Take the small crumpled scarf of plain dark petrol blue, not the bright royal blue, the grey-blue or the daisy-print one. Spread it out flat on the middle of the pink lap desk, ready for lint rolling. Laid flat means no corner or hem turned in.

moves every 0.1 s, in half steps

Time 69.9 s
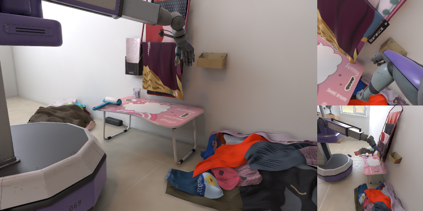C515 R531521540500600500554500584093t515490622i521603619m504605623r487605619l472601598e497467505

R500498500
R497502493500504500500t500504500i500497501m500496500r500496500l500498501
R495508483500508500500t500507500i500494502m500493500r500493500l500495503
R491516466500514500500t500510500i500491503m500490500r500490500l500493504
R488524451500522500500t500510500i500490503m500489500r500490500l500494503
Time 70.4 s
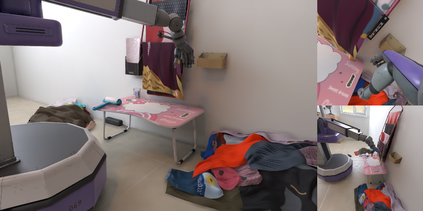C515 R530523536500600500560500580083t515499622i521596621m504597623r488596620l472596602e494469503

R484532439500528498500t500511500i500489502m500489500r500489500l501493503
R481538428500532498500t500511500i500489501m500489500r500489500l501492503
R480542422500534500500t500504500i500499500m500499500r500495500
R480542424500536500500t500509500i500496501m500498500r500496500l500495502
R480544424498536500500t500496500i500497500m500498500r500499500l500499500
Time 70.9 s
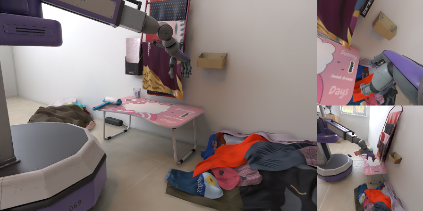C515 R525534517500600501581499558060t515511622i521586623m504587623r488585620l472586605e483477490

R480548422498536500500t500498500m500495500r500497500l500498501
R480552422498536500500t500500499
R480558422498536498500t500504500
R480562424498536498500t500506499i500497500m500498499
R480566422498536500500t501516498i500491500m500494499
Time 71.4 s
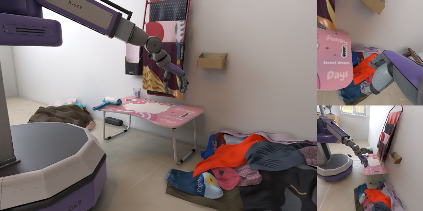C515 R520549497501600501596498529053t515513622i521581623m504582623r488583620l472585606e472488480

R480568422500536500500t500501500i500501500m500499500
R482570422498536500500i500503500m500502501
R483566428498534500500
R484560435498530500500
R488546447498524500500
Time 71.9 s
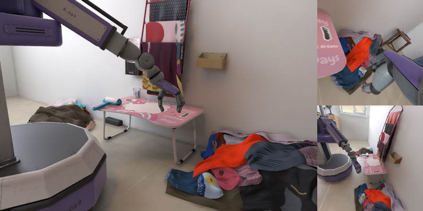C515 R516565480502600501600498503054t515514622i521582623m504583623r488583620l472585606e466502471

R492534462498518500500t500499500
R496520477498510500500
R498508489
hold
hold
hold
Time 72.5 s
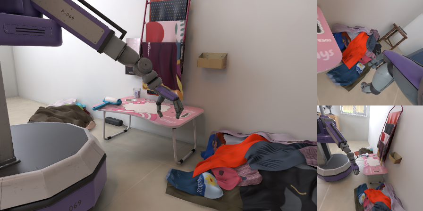C515 R514570474502600500600498494055t515513622i521582623m504583623r488583620l472585606e465506469

R500502500
R500508500e502508500
R500518500
R500526500e502526500
R500536500e502536500
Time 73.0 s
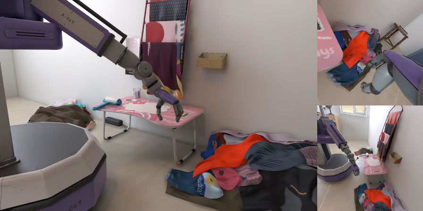C515 R514573474502600500600498494055t515513622i521582623m504583623r488583620l472585606e465510469

R500544500e500546500
R500550500e502550500
R500558500e502556500
R500552500e502552500
R500546500e500546500
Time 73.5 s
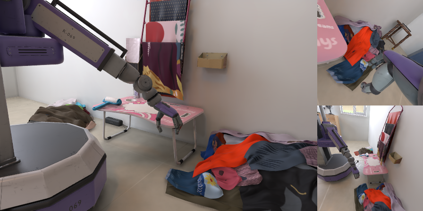C515 R515588474502600500600498494055t515513622i521582623m504583623r488583620l472585606e465523469

R500536500e500538500
R500540500e502540500
R500546500e500546500
R500538500e502538500
R500538500e500540500
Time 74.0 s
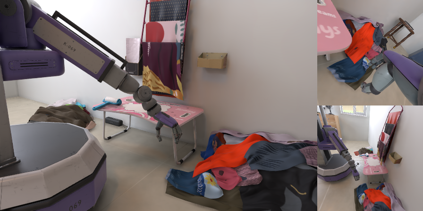C515 R515599474502600500600498494055t515513622i521582623m504583623r488583620l472585606e465534469

R500542500e500544500
R500546500e500546500
R500538500e502538500
R500540500e500540502
R500536500e500538500
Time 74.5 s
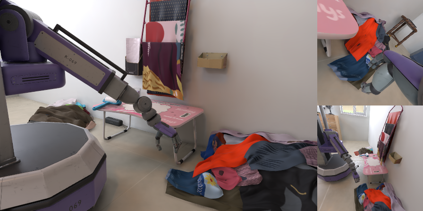C515 R515610474502600500600498494055t515513622i521582623m504583623r488583620l472585606e465545469

R500538500e500540500
R500542500e500544500
R500546500e502546500
R500546500e500548500
R498548500e500548500
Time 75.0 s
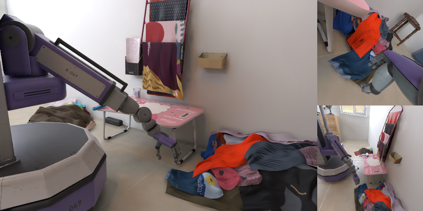C515 R515621474502600500600498494055t515513622i521582623m504583623r488583620l472585606e465556469

R498548500e500548500
R500546500e500546500
R500540500e502540500
R500536500e500538500
R500534500e500536500
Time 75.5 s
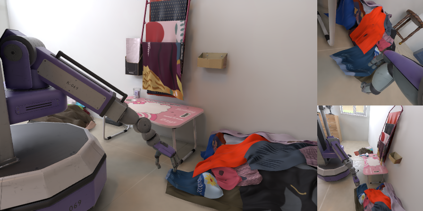C515 R514632474502600500600498494055t515513622i521582623m504583623r488583620l472585606e465568469

R500528500e500530500
R500520500
hold
hold
hold
hold
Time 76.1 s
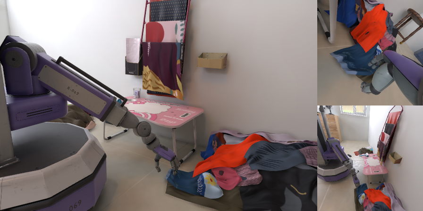C515 R514636474502600500600498494055t515513622i521582623m504583623r488583620l472585606e465572469

R506506511500502500500
R514514525
R526522541
R532528552500502500500
R535534556
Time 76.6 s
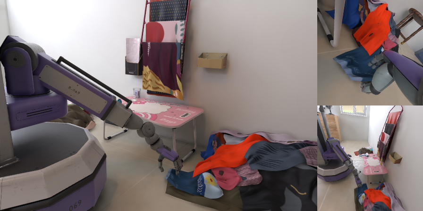C515 R519640482502600500600498493055t515513622i521582623m504583623r488583620l472585606e470577475

R534536554502502500500
R524538540502502500500
R515538523
R506532511
R503526505
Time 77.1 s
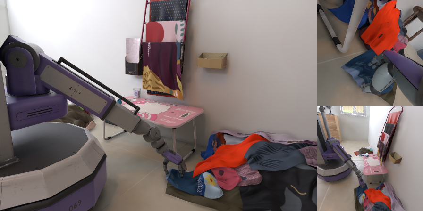C515 R525650490502600500600498491055t515513622i521582623m504583623r488583620l472585606e476586483

R500522500
R498518498
R498516498
hold
Rm500499500
Rt500499501
hold
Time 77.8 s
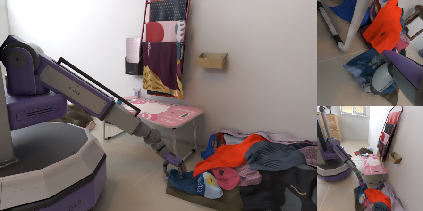C515 R525652491501600500600499491055t515513622i521583623m504583623r488583620l472585606e477588483

Rt500502501i500496500m500496500r500497500l500497501
Rt500504500i500494500m500495500r500495500l500495501
hold
Rt500502500i500495500m500495500r500495500l500496501
Rt500499500i500495500m500495500r500495500l500499500
Ri500495500m500495500r500494500l500497501
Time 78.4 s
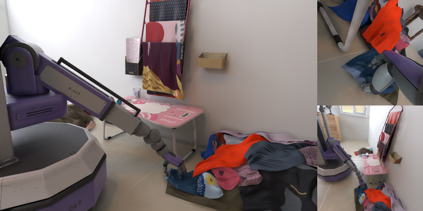C515 R525652491501600500600499492051t515514622i521577623m504581623r488576620l472579607e477588483

Ri500495500m500495500r500494500l500496501
Rt500499501i500495500m500495500r500494500l500495501
Rt500498501i500494500m500495500r500494500l500495500
Ri500494500m500494500r500494500l500495500
Ri500494500m500494500r500494500l500495500
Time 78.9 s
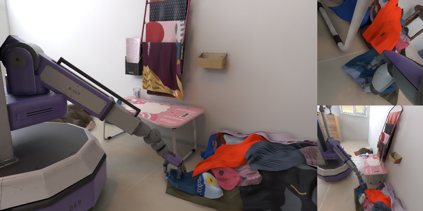C515 R525652491501600500600499492047t514513622i521570623m504579623r488566620l472572608e477588483

Ri500494500r500494500l500494500
Ri500493499m500499499r500494500l500494500
Ri500493499r500494500l500494500
Rr500494500
Rm501500500r500494500l500496500
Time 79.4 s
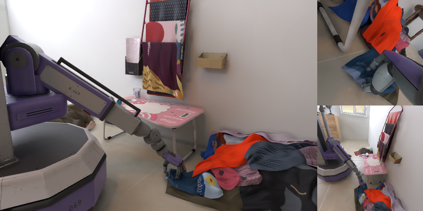C515 R525652491501600500600499491042t514513622i521561622m504579623r488557620l472563608e477587483

Ri500498499r500494500l500496500
Ri500496499r500494500l501496500
Ri500499500r500494499l501496500
Ri500501500l500495499
Rl500495499
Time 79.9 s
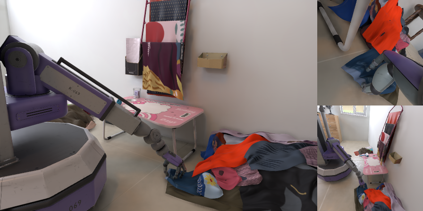C515 R525652491501600500600499491041t515513622i521558622m504579623r488549619l473558608e477587483

Ri500498499
Ri500496499l500499500
Ri500498499l500501500
Ri500503501l500501500
Ri500503501l500499500
Ri500503501l500501500
Ri500499500l500500501
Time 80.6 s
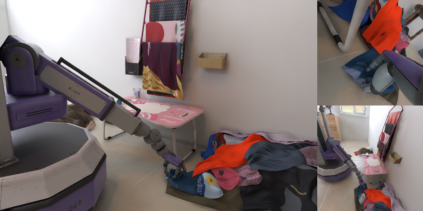C515 R525652491501600500600499491041t515513622i521559622m504579623r488548619l472555607e477587483

Ri500496499l500497499
Rl500495499
Ri500496499
hold
Ri500498499
Ri500497499
hold
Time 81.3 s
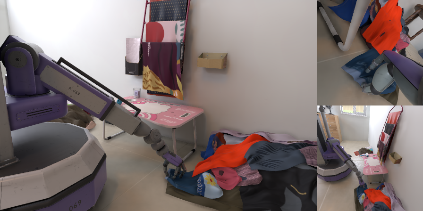C515 R525652491501600500600499491038t515513621i521553620m504579623r488548619l472550606e477587483

Ri500506502
Ri500505501
Ri500501500
Ri500499500
Ri500504501
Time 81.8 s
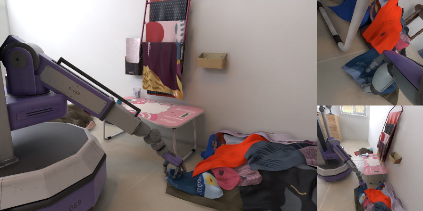C515 R525652491501600500600499491039t515513621i521556621m504579623r488548619l472550606e477587483

Ri500504501
Ri500501500
Ri500497499
Ri500501500
hold
hold
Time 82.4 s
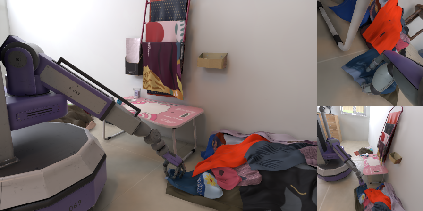C515 R525652491501600500600499491041t515513621i521559622m504579623r488548619l472550606e477587483

hold
Rt501500500i500505501r500504501l500503501
Rt501508499i500501500m500498500r500519500l500518502
Rt502517498i499495499m500495500
Rt502522496i499491498m500493499
Rt502521496i499491498m500492499r500503500l501504500
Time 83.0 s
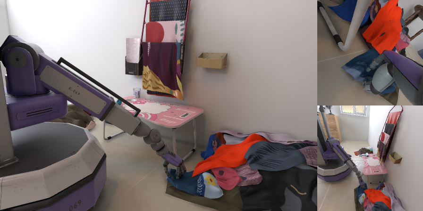C515 R525652491501600500600499492034t515520621i521558622m504579622r487564619l472566608e477588483

Rt501516496i500491498m500490499r500497500l501497500
Rt501511497i500491497m500487499r500493500l500494500
Rt500508498i500492497m500486499r500492500l500492500
Rt501509498i500492497m500486499r500493500l500494500
Rt501510497i500491496m500488499r500495500l500495499
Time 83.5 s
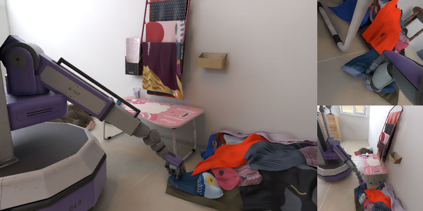C515 R525652491503600500600497492006t516538618i521549619m504570622r487558619l472560608e477588483

Rt501509497i499491496m500489499r500495500l500495499
R494508499t501510497i499491496m500489499r500496500l500495499
R486498498r500497500
R477486494t502510496i500489495m500492499r500498500
R469468491t502512495i499488494m500494499r500496500l500497500
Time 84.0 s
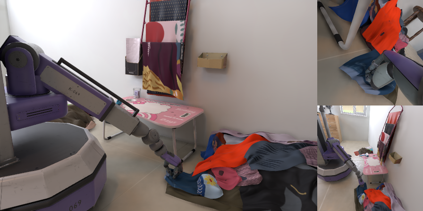C515 R523651490502600500600498492000t516541618i521549619m504558621r487552619l472553607e474587483

R464452486t502512495m500496499r500496500l500496499
R459446477m500497500
R456444469t500497504i501502501m500503503l500499500
R457444463t500498504i502503501m500501503r500503500l500504501
R461448463t500500503m500499502
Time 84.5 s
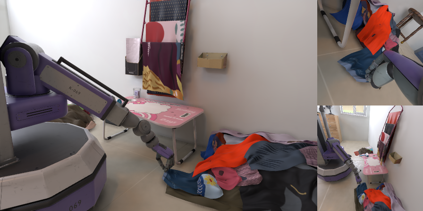C515 R512637484502600500600498491000t514539621i521552620m504557623r487549619l472551606e463574477

R471460469t501504501i501500500m500496500
R483476481t501503499i500499499m500499499
Rt502511496i499494498m500497499
Rt503518491i499490496m500495498
R500500500t503518491i499489496
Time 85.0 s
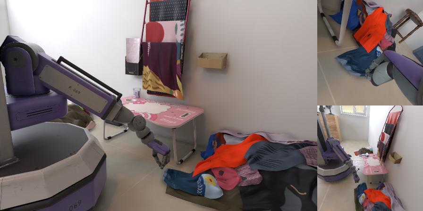C515 R508632479502600500600498491000t515544621i521552620m504552622r487551619l472554607e459568473

R502502502t502513494i499492497m500499499r500502500l500502500
R509508508t501496499i500507501m500507500r500511501l499509501
R514514512500498500500t500476502i502524503m499524502r499529502l499522501
R516516515t501468503i501529503m499528503r500528500l499527499
R518518515t500472502i499521501m501519500l501516499
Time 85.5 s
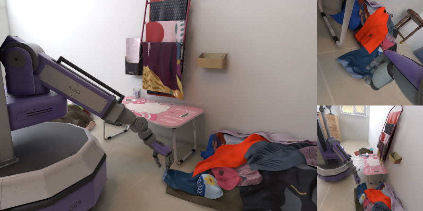C515 R511634481502600500600498492031t515526622i523572624m503572624r487576621l471573608e462571475

R518518515t500485500i498511499m501511499l502509498
R516516515t500495499l501505499
R516516513500498500500
R516516513
R518518515r500501500
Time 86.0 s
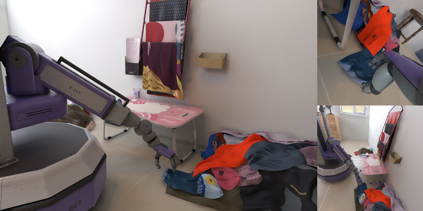C515 R515639485502600500600499493056t515512622i521583623m504583623r487582620l472584606e466575478

R518518515
R518516515500498500500
R516516513
R514518512
R510520512
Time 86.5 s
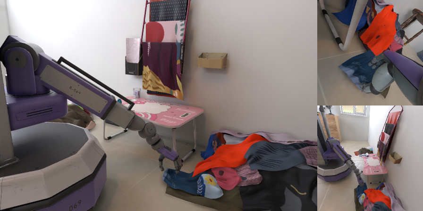C515 R519644489501600500600499494056t515512622i521583623m504583623r487583620l472584606e471580481

R509520510
R507518507
R505518507
R501518504
R500520502
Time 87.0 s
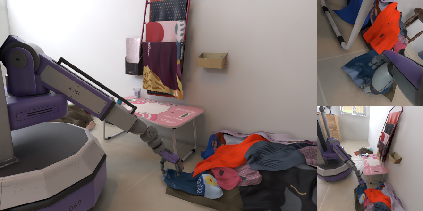C515 R521649491501600500600499494056t515512622i521583623m504583623r487583620l472584606e473585483

R500518500
R500518500
R500514500
Rt500501500
Rt501500500
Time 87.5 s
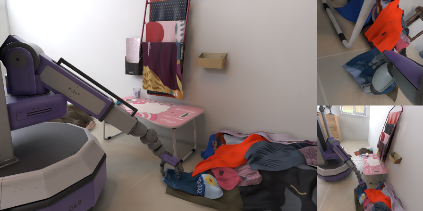C515 R521652491501600500600499494056t514513622i521583623m504583623r487583620l472584606e473587483

Ri500499500
hold
Ri500497500m500498500r500499500l500499500
Rt501504500i500494500m500495500r500496500l500495501
Rt501507500i500491500m500492500r500492500l500492502
Rt501503501i500489500m500489500r500490500l500492502
Rt501499500i500488500m500488500r500489500l501492501
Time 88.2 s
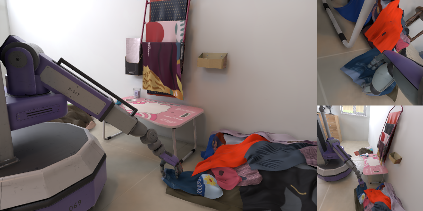C515 R521652491501600500600499494047t514513622i521573623m504576623r487574620l472576608e473587483

Ri500490500m500488500r500494500l501496500
Rt501499500i500496500m500494500r500494500l500495500
Rt501505500i500498500m501498499r500495500l500494500
Rt502519497i500492498m501495498l500494500
Rt503532492i500485496m501490497r500497500
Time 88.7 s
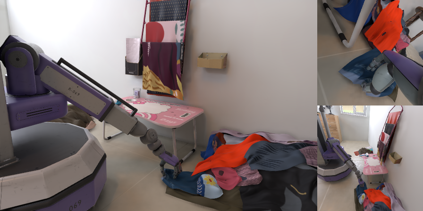C515 R521652491501600500600499494033t515518621i521562622m504570622r487565620l473567608e473587483

Rt504536489i499483495m500489497r500497500l500497500
Rt503526491i499486496m500488498r500495500l500496500
Ri499488496m500489498r500494500l500494500
R498506500500500500500t502515494i500486495m500490498r500494500l500494500
Rt502513495i500486495m500490498r500494500l500494500
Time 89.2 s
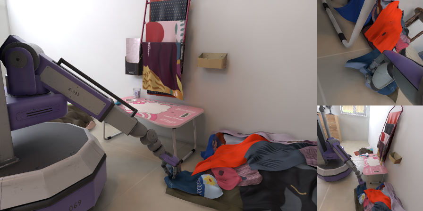C515 R521652491502600500600498494004t516539617i520556621m504560620r487558620l472560608e473588483

Rt501508497i500488496m500492499r500495499l500495500
Rt500503500i500490497m500497501r500496499l500496499
Rt500500501i500492498r500496500l500496499
Rt499499502m500498501r500496500l500496499
Rt499499502i500494498m500498501r500496500
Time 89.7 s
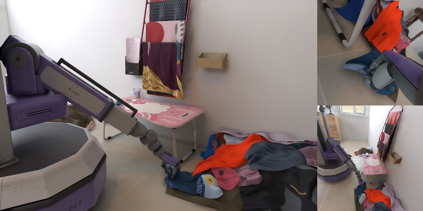C515 R521652491502600500600498494005t516535619i521554621m504556621r487551619l472553606e473588483

Rt499498502i500496499l500497500
Rt500504500i500494498m500497500r500498500
Rt501512496i499489496m500494499r500498500l500498500
Rt502517493i499486494m501493498
Rt502518493m501493498
R494504497
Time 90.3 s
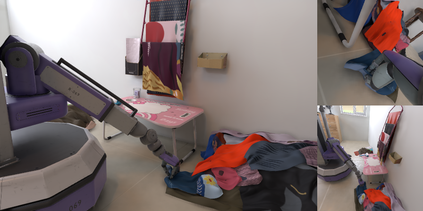C515 R521652491502600500600498495003t516536620i520554621m504554622r487548619l472550606e473588483

R488494496
R481480495
R473466492
R468456487
R465448476
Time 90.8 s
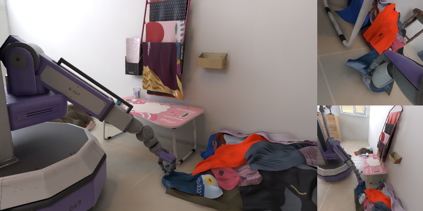C515 R517647489502600500600498494003t516536620i520554621m504554623r487548619l472550606e467582481

R465444468
R466444462
R470450463
R477460470
R485474481
